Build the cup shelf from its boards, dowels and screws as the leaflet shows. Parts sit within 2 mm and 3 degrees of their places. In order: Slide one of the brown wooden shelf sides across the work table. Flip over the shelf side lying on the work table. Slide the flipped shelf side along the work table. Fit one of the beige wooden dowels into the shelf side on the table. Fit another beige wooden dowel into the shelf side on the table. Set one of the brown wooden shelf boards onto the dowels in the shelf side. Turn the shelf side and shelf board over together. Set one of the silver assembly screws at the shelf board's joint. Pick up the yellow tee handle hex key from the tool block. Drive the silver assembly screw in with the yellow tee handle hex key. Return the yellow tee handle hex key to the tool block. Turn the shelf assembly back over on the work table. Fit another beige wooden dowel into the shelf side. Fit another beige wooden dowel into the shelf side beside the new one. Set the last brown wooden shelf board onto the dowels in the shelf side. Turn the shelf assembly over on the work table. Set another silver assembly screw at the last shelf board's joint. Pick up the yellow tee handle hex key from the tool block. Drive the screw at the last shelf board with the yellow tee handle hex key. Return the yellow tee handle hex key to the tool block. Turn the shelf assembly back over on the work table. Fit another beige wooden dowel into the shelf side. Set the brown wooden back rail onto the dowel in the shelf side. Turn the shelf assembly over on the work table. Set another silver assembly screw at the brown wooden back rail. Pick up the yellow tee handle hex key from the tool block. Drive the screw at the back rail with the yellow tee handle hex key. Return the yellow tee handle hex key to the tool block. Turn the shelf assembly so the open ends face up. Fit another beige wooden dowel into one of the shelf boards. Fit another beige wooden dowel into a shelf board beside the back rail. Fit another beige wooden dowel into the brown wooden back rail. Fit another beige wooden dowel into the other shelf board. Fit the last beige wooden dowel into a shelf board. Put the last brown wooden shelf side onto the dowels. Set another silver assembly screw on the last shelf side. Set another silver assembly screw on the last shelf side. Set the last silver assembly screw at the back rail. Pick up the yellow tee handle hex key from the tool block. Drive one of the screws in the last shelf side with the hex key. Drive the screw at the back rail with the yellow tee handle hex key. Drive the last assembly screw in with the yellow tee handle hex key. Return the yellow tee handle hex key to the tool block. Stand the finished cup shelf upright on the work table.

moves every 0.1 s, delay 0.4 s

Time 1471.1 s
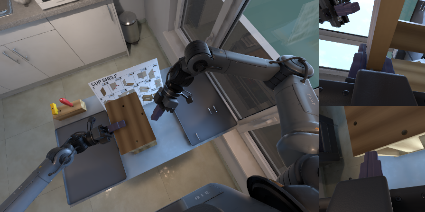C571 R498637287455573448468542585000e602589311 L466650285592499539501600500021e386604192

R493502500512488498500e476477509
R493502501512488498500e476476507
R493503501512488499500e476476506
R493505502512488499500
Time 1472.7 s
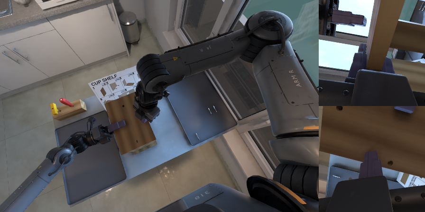C571 R488645287483597481425499566000e568564321 L466650285592499539501600500021e386604192

hold
R500501500 L499503500
R500502500 L499504500
R500503500 L499505500
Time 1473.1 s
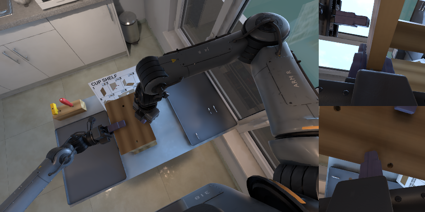C571 R487647287483597481425499566000e568565321 L466650285592499539501600500021e386604192

R500504500
R500505500 L499506500
R500506500
R500507500 L499507500
R500508500 L500507500
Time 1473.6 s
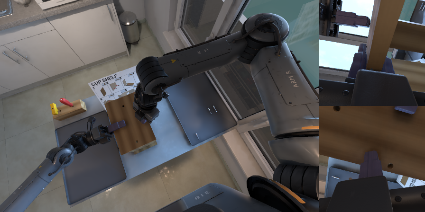C571 R487647287483597481425499566000e568566321 L466650285592499539501600500021e386604192

R500509500 L500507500
R500510500 L500508500
R500511500
R500512500 L499509499
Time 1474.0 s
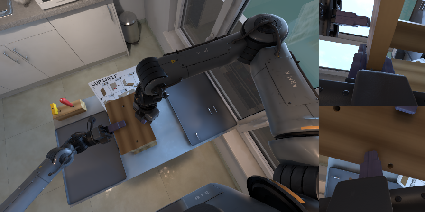C571 R484656285483597481424499565000e564575320 L463659283592500540500600500021e383613189

hold
hold
L500509499
R500512500
L500510499
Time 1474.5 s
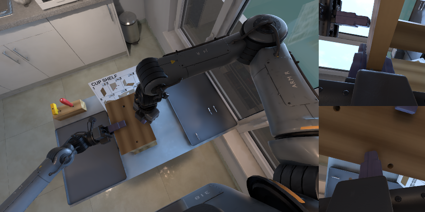C571 R484657285483597481424500565000e564575320 L463660283592500540500600500021e383613190

R501513500 L500511499
L500512498
R501514499 L500512498
L500513498
R501514499 L500513498
R501515499 L500514498
hold
R501516499 L501515497
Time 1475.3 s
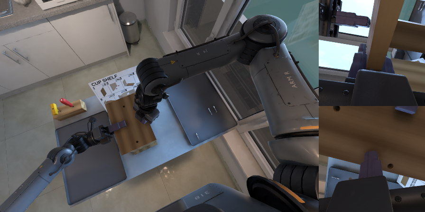C571 R484657285483597481424500565000e564575320 L463660283592500540500600500021e384613190

R502516499
R502516499 L501515497
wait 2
R502516498
R502517498
L501516497
hold
L501517497
R502518498
hold
L501517496
